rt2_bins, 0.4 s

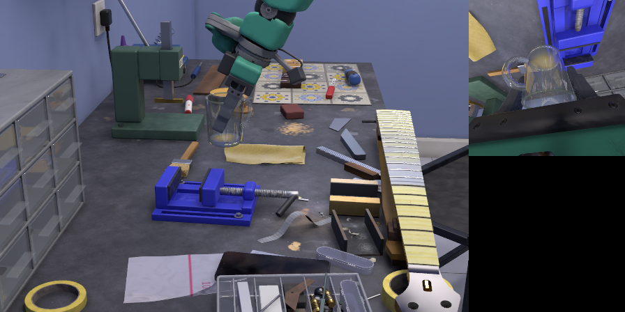R 639 199 135, 30 30 -90, -71 71 0, 67. Camera -296 925 527, 73 -58 -37, -63 -78 -1

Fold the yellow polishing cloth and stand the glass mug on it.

0 159 62 117 128 127 110 130
